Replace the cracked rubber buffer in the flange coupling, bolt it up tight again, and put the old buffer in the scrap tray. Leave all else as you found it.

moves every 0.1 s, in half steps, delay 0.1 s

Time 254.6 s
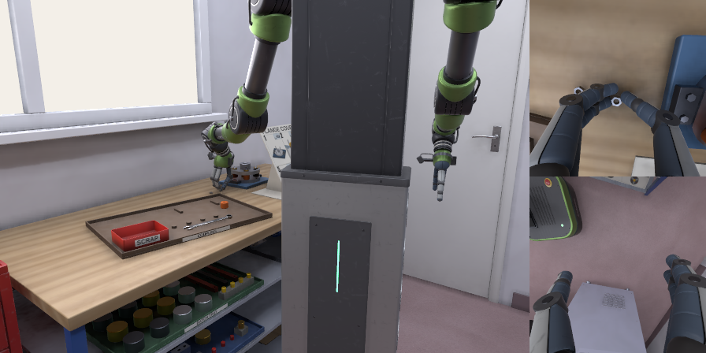C514 R657599601500600500536500593126t500425646i512574647m488574647e635512542 L455605653487599504564506576011t500514645i512489645m488484646e487527562

Lt500510501i500492501m500491500
Lt500508501m500500501
Lt500507501m500504500
L502500497
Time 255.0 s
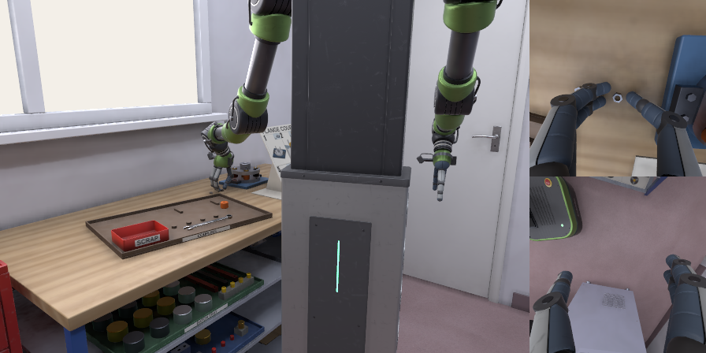C514 R657599601500600500536500593126t500425646i512574647m488574647e635512542 L455605653487599504564505576024t500521645i512482646m488478647e487527562

L502498497t500504500m500501499
L502494497t500496499i500503499m500503499
L502486497t500491497i500506498m500505498
L501464498t500489497i500508498m500507498
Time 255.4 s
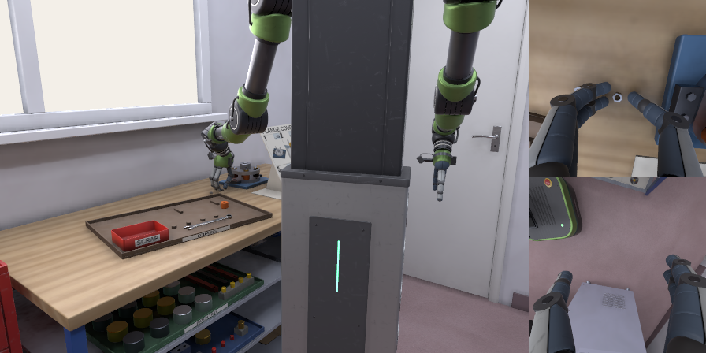C514 R657599601500600500536500593126t500425646i512574647m488574647e635512542 L455605653487599504564506576019t500519644i512484645m488482646e488527561

L501442498t500492498
L507420500t500505503i500495502m500497502
L514408505498500499500
L533412518498498496500i500493502
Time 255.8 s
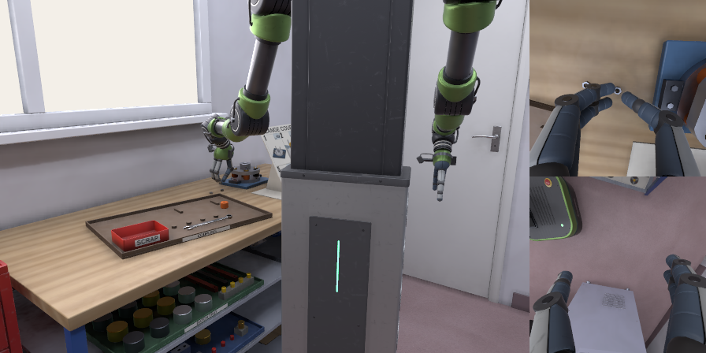C514 R657599601500600500536500593126t500425646i512574647m488574647e635512541 L456594653487599504564506576017t500518645i512484646m488483646e489528559

L552426534499498492500
L575448550496496488500
L590462560498496486500
L596474562496496485500
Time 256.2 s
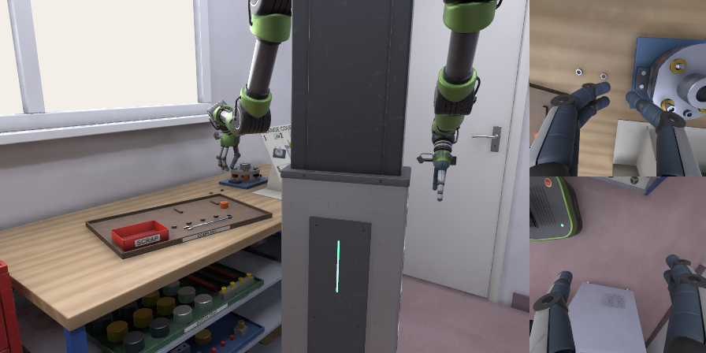C514 R657599601500600500536500593126t500425646i512574647m488574647e635512542 L467583661492600502563503577022t500520646i512481647m488482647e491526565

L591482559498496486500
L571486545498498489500
L551492531499498492500
L529494515
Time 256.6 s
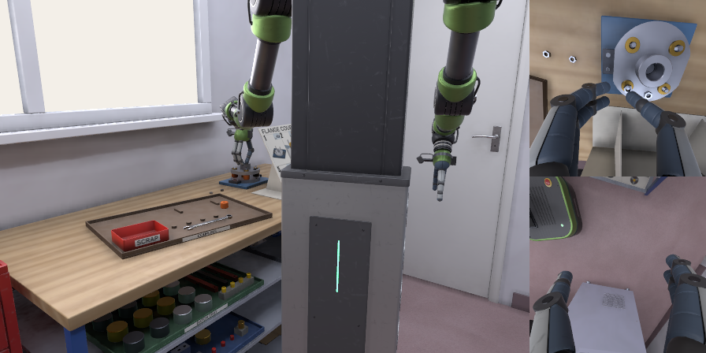C514 R657599601500600500536500593126t500425646i512574647m488574647e635512541 L480581670499600500562500578022t500520646i512481647m488482647e493522572

L514496505
hold
hold
hold
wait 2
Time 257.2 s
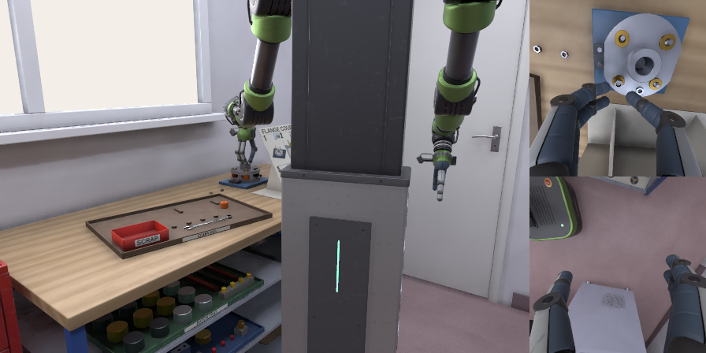C514 R657599601500600500536500593126t500425646i512574647m488574647e635512541 L482581671500600500562500579022t500520646i512481647m488482647e493521573

L501502498500498500500
L501508498500496500500
L501518498500492500500
L501524498500490500500
L501528498
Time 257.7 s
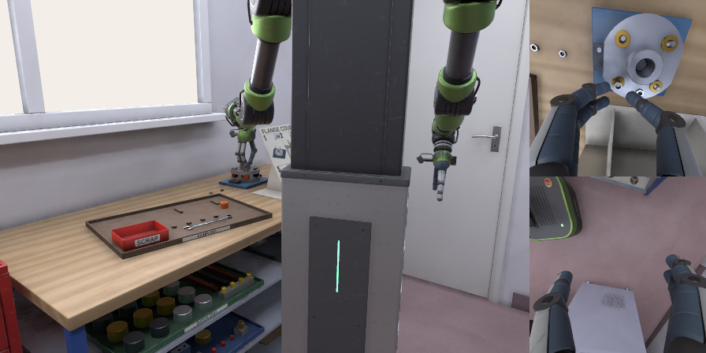C514 R657599601500600500536500593126t500425646i512574647m488574647e635512541 L482584671500600500559500581022t500520646i512481647m488482647e493521573

L501526498502494501500
L501520498
L501512496
hold
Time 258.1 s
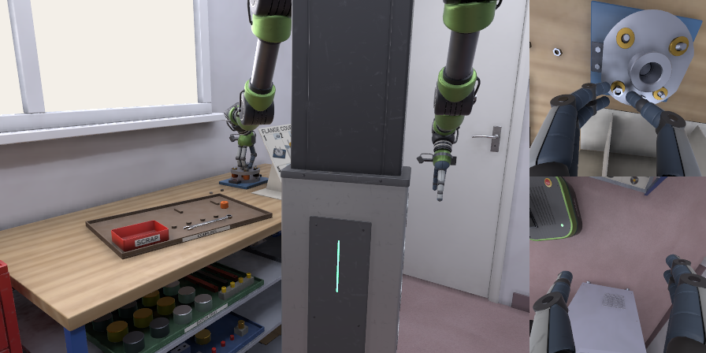C514 R657599601500600500536500593126t500425646i512574647m488574647e635512541 L482588671500600500557500582022t500520646i512481647m488482647e494521573

L501500496
L501498498
L501498498t500495500i500505500m500505500
hold
Lt500495500i500505500m500505500
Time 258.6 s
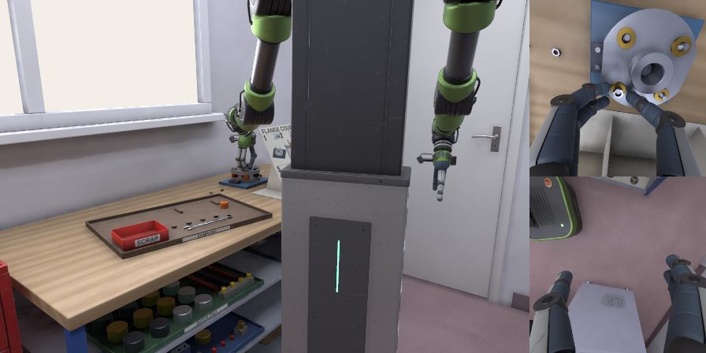C514 R657599601500600500536500593126t500425646i512574647m488574647e635512541 L482588671500600500557500582018t500518646i512483647m488483647e494521573

Lt500495500i500505500m500506500
Lt500495500i500505500m500505500
Lt500495500i500505500m500506500
Lt500500499i500501500m500506500
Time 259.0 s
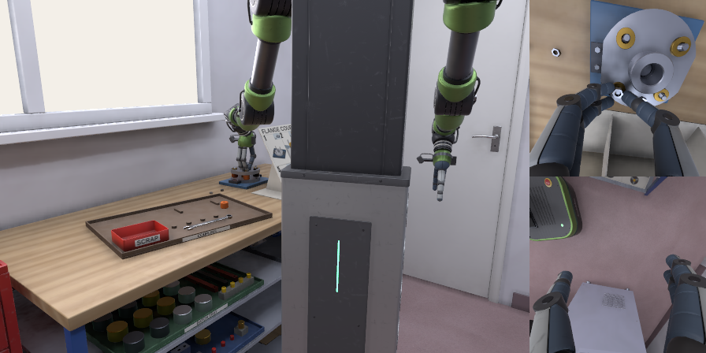C514 R657599601500600500536500593126t500425646i512574647m488574647e635512541 L482588671500600500557500582007t500513646i512488647m488490647e494521573

Lt500498499i500502499m500503499
Lt500494498i500505498m500502499
Lt500490496i500508497m500504497
Lt500488495i500510496m500506497
